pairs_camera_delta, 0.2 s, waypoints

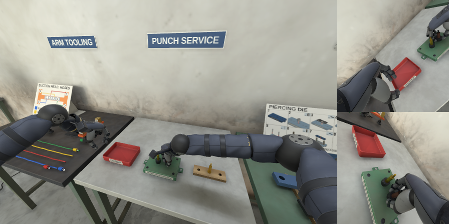R -7 250 612, 1 89 45, -39 -41 82, 19, tips 17 30 124, 22 63 126, 3 65 125, -13 59 122, -27 60 110. L -310 144 562, 0 89 45, -43 41 -80, 30, tips 15 -24 124, 24 -70 126, 6 -69 125, -10 -40 66, -21 -39 60. Base. Camera 548, 0 -89 -46

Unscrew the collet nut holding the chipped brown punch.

R: position x=+2 y=+0 z=+1 rotation rx=+0.0 ry=-15.3 rz=-7.3 grip=-15 thumb thumb_x=+0 thumb_y=+13 thumb_z=-4 index index_x=-1 index_y=-8 index_z=-2 middle middle_x=+0 middle_y=-4 middle_z=-1 ring ring_x=+0 ring_y=+0 ring_z=+0 little little_x=+0 little_y=+0 little_z=+0 | L: position x=+0 y=+0 z=+0 rotation rx=+0.0 ry=+0.0 rz=+0.0 grip=+1 thumb thumb_x=+0 thumb_y=+0 thumb_z=+0 index index_x=+0 index_y=+0 index_z=+0 middle middle_x=+0 middle_y=+0 middle_z=+0 ring ring_x=+0 ring_y=+0 ring_z=+0 little little_x=+1 little_y=+0 little_z=+0 | base forward=+0 left=+0 turn_left=+0.0
